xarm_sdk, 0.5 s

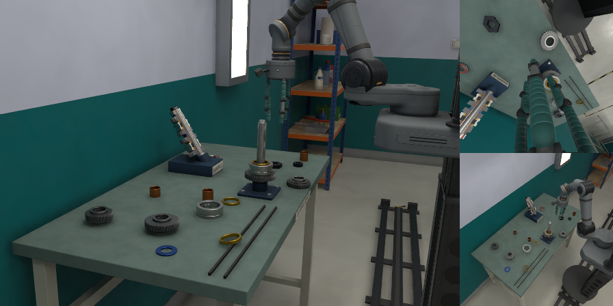R 493 -91 235, 0 0 -100, -100 -4 0, 53. Base. Camera 114 1466 516, 33 -91 -25, -94 -34 2
arm.set_servo_cartesian([492.7, -90.7, 235.1, 179.8, 0.2, -87.9])
arm.set_gripper_position(350)
base.move(0.0, 0.0, 0.0)

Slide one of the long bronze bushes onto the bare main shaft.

arm.set_servo_cartesian([479.1, -201.2, 179.9, 179.9, 0.0, -88.0])
